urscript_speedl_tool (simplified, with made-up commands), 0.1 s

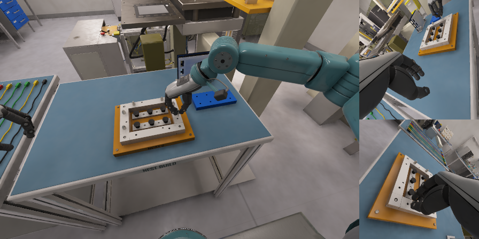R -5 362 344, -1 100 4, -99 -2 11, 3, tips 15 36 124, 23 54 125, 7 55 126. L -397 308 196, 2 100 3, -52 4 -85, 29, tips 15 -25 124, 23 -69 125, 6 -69 126. Base. Head -14 50. Camera 445, 0 76 64, 100 0 0

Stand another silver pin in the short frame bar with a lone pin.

right: speedl(in_tool([0.008, 0.002, 0.002, 0.00, 0.00, 0.00]), a=5)
right: rq_move(255)
right: set_thumb([0.000, 0.000, 0.000])
right: set_index([0.000, 0.000, 0.000])
right: set_middle([0.000, 0.000, 0.000])
left: speedl(in_tool([0.000, 0.000, 0.000, 0.00, 0.00, 0.00]), a=5)
left: rq_move(177)
left: set_thumb([0.000, 0.000, 0.000])
left: set_index([0.000, 0.000, 0.000])
left: set_middle([0.000, 0.000, 0.000])
set_base([0.000, 0.000, 0.00])
set_head([0.00, 0.00])
